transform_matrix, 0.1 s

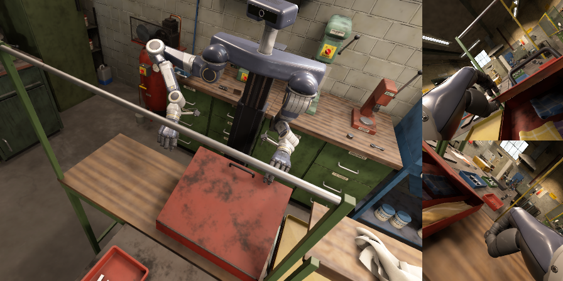R 441 -206 146, 32 12 -94, 89 31 34, 0, tips 31 54 83, 19 36 119, 6 44 75, -10 41 66, -22 39 60. L 418 227 210, 75 -1 -67, -67 1 -75, 14, tips 15 -32 124, 24 -61 125, 6 -61 125, -10 -40 66, -21 -39 59. Base. Camera 1052 180 873, -71 -24 -66, -44 89 15
right matrix: -0.334 0.885 0.324 0.441 0.942 0.313 0.118 -0.206 0.003 0.344 -0.939 0.146; gripper: 0.000; thumb: 0.031 0.054 0.083; index: 0.019 0.036 0.119; middle: 0.006 0.044 0.075; ring: -0.010 0.041 0.066; little: -0.022 0.039 0.060
left matrix: -0.015 -0.667 0.745 0.418 -1.000 0.012 -0.009 0.227 -0.003 -0.745 -0.667 0.210; gripper: 0.014; thumb: 0.015 -0.032 0.124; index: 0.024 -0.061 0.125; middle: 0.006 -0.061 0.125; ring: -0.010 -0.040 0.066; little: -0.021 -0.039 0.059
base: 0.000 0.000 0.000

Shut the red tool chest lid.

right thumb: 0.023 0.047 0.082; index: 0.018 0.044 0.124; middle: 0.006 0.044 0.074; ring: -0.010 0.041 0.067
left matrix: -0.015 -0.638 0.770 0.408 -1.000 0.012 -0.009 0.228 -0.003 -0.770 -0.638 0.187; gripper: 0.012; thumb: 0.015 -0.035 0.124; ring: -0.010 -0.041 0.066; little: -0.020 -0.038 0.058
